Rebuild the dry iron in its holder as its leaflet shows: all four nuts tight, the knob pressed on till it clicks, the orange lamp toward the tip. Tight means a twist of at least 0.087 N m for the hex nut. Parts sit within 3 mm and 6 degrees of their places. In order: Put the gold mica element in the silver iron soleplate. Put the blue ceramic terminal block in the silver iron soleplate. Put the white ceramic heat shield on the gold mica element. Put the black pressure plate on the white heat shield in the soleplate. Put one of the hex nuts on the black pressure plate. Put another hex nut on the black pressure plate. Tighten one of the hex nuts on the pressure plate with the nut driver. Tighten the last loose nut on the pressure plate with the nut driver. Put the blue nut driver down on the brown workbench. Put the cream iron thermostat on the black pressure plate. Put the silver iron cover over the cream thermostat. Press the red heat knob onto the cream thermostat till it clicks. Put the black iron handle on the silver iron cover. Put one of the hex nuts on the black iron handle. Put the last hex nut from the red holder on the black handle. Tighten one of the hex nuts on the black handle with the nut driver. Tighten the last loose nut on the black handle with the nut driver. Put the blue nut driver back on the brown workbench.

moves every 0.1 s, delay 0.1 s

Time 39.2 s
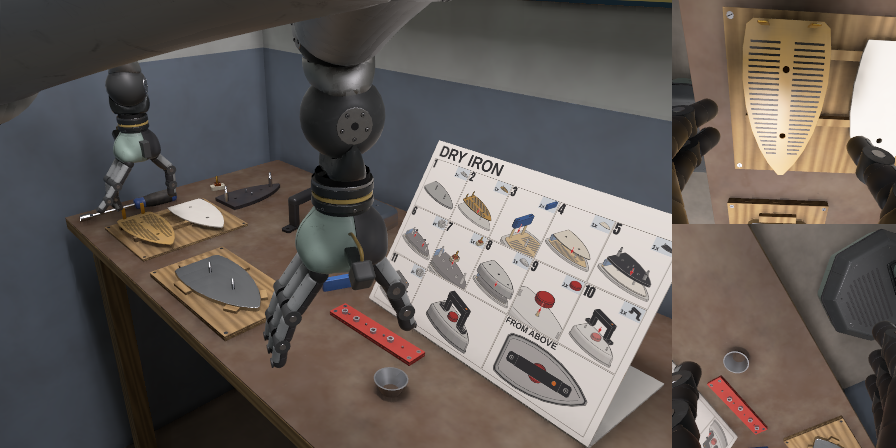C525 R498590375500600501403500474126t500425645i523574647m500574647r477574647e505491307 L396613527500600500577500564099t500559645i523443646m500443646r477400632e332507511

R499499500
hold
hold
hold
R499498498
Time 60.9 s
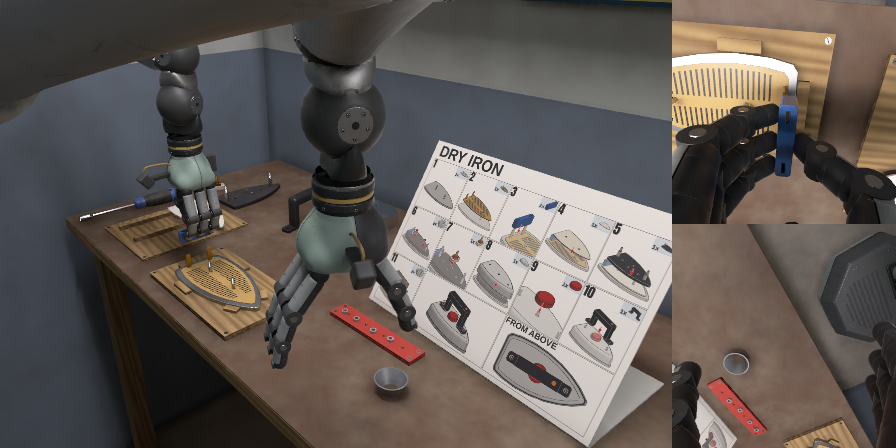C525 R498590375500600500404500474126t500425645i523574647m500574647r477574647e506490308 L431613488500600500434500575008t500514645i523489647m500489647r477489647e368512511

L501510498498500498500
L500511498e501505500
Re501501501 L500509498499500498500e501503499
hold
hold
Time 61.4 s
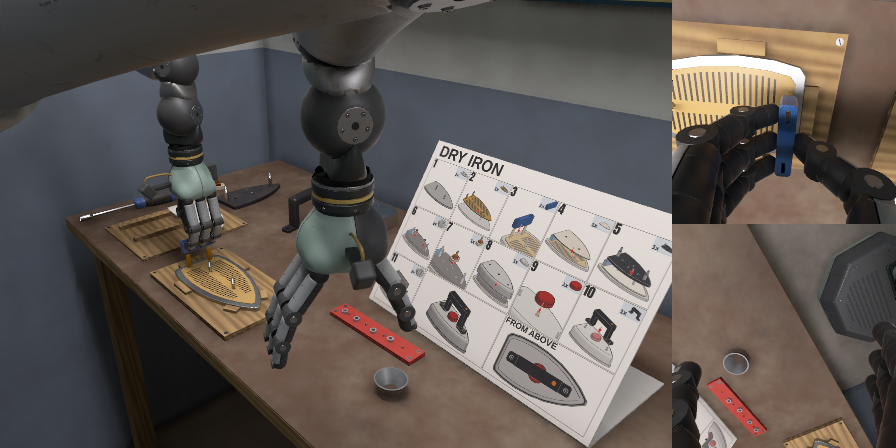C525 R498589375500600500404500474126t500425645i523574647m500574647r477574647e505491307 L432617487503600498435504576008t500514645i523489647m500489647r477489647e368514511

L498501499
hold
hold
L498501500
L498502501
L498504500500499500500
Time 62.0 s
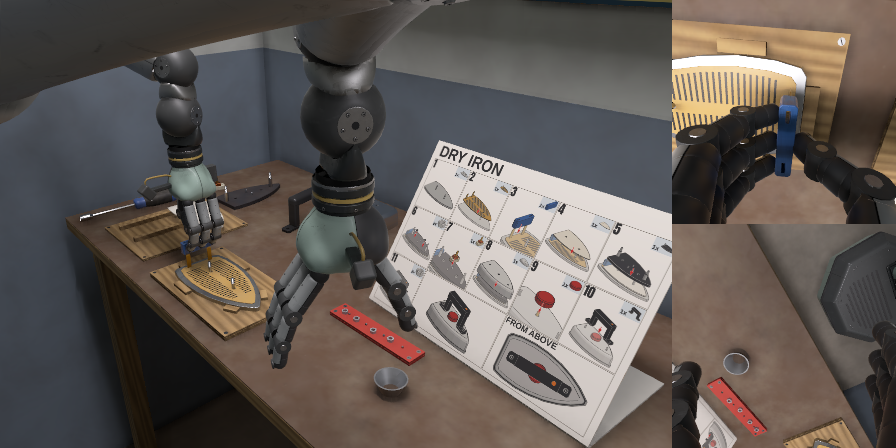C525 R498590375500600500404500474126t500425645i523574647m500574647r477574647e506491308 L432618487503600498435504575008t500514645i523489647m500489647r477489647e367514511

L499504499
L500504499
L500504500
L499504500
hold
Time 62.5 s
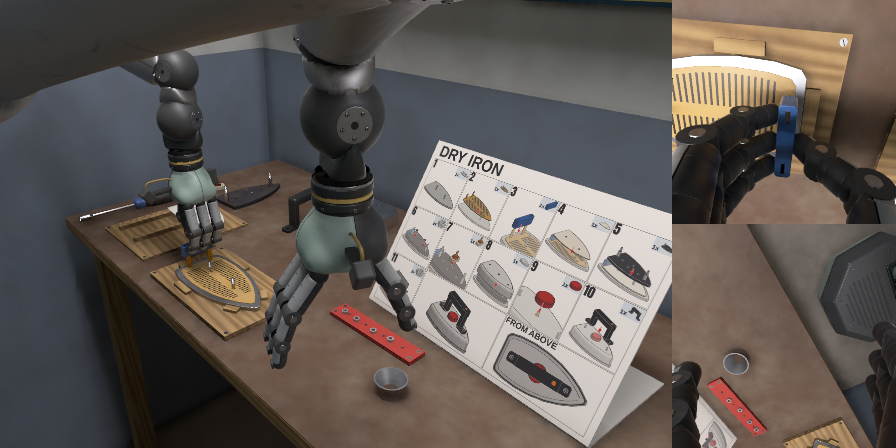C525 R498590375500600500404500474126t500425645i523574647m500574647r477574647e506491308 L432620487503600498434504575008t500514644i523489647m500489647r477489647e368515511

L499504500
hold
hold
L498501500
L498499500
L498498500
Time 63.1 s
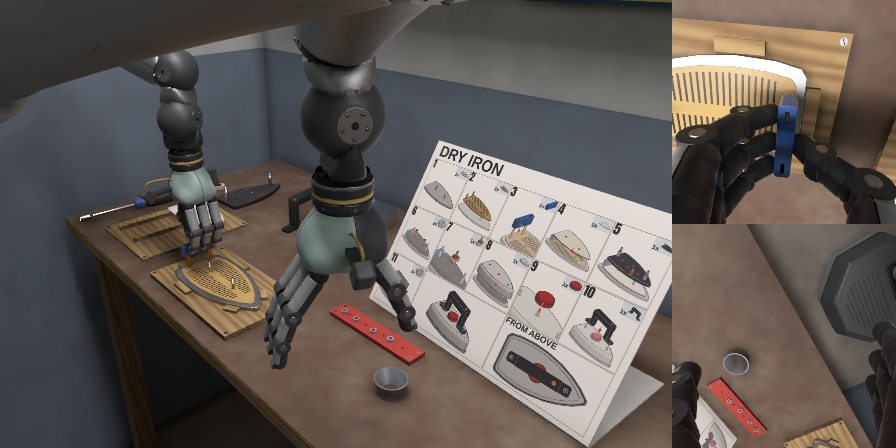C525 R498590375500600500404500474126t500425645i523574647m500574647r477574647e506491308 L432619487503600498434504575008t500514644i523489647m500489647r477488647e368515511

L499497500
L499497500
L499498500
hold
hold
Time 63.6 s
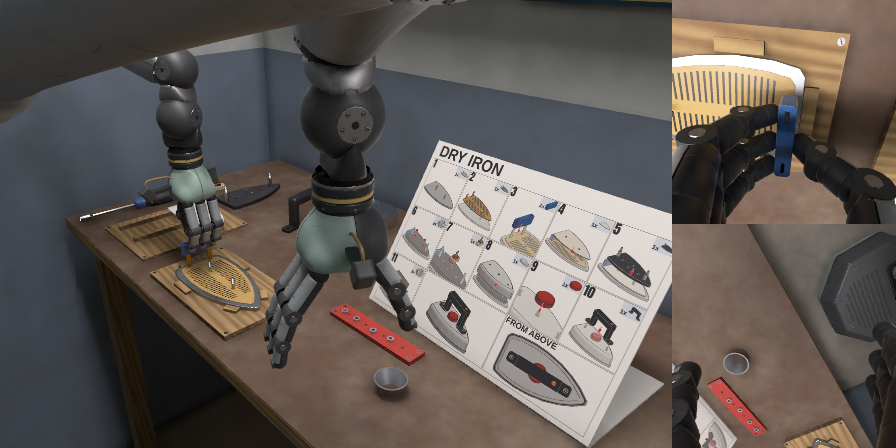C525 R498590375500600500404500474126t500425645i523574647m500574647r477574647e506491308 L432619487503600498434504575008t500514644i523488647m500488647r477488647e367515511

L500499501497500499500
L500499502496500498500
L500499502497500498500
hold
hold
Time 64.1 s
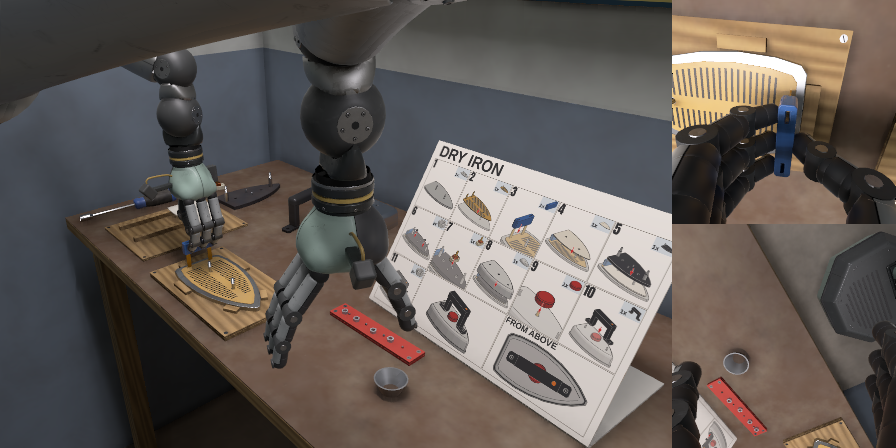C525 R498590375500600500404500474126t500425645i523574647m500574647r477574647e506491308 L432619488505600493434508575008t500514644i523488647m500488647r477488647e365515512

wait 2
L498500499
hold
L498501499
L499502499
L499503500
